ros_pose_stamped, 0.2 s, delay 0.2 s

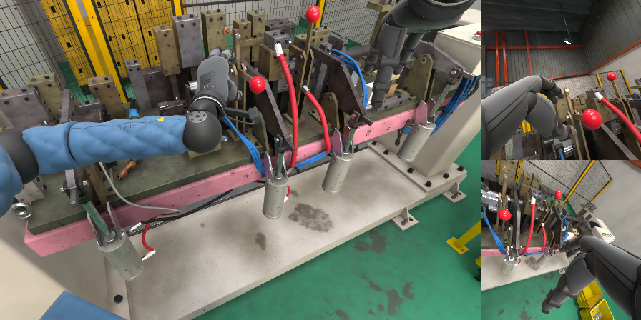R 539 -48 358, 0 0 -100, 100 0 0, 96, tips 17 -13 122, 29 106 124, 6 107 125, -18 107 121. L 622 234 278, 87 -2 -49, -45 -42 -78, 61, tips 17 -8 123, 27 -85 124, 6 -85 125, -13 -40 67. Camera 101 29 553, 68 24 -70, 34 -94 0
right_pose: {position: {x: 0.5387, y: -0.0480, z: 0.3579}, orientation: {x: -0.707, y: -0.708, z: 0.002, w: 0.000}}
right_gripper: {position: 0.0960}
right_thumb: {thumb_x: 0.0168, thumb_y: -0.0126, thumb_z: 0.1220}
right_index: {index_x: 0.0291, index_y: 0.1059, index_z: 0.1235}
right_middle: {middle_x: 0.0056, middle_y: 0.1069, middle_z: 0.1246}
right_ring: {ring_x: -0.0180, ring_y: 0.1068, ring_z: 0.1211}
left_pose: {position: {x: 0.6221, y: 0.2344, z: 0.2780}, orientation: {x: -0.725, y: 0.468, z: -0.431, w: 0.263}}
left_gripper: {position: 0.0608}
left_thumb: {thumb_x: 0.0170, thumb_y: -0.0080, thumb_z: 0.1232}
left_index: {index_x: 0.0271, index_y: -0.0851, index_z: 0.1245}
left_middle: {middle_x: 0.0056, middle_y: -0.0854, middle_z: 0.1247}
left_ring: {ring_x: -0.0131, ring_y: -0.0402, ring_z: 0.0665}

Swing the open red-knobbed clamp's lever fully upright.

right_pose: {position: {x: 0.5391, y: -0.0482, z: 0.3580}, orientation: {x: -0.707, y: -0.708, z: 0.001, w: 0.000}}
left_pose: {position: {x: 0.6527, y: 0.1951, z: 0.2494}, orientation: {x: -0.673, y: 0.476, z: -0.467, w: 0.320}}
left_gripper: {position: 0.0481}
left_thumb: {thumb_x: 0.0170, thumb_y: -0.0189, thumb_z: 0.1232}
left_index: {index_x: 0.0269, index_y: -0.0791, index_z: 0.1245}
left_middle: {middle_x: 0.0056, middle_y: -0.0798, middle_z: 0.1244}
left_ring: {ring_x: -0.0131, ring_y: -0.0402, ring_z: 0.0651}
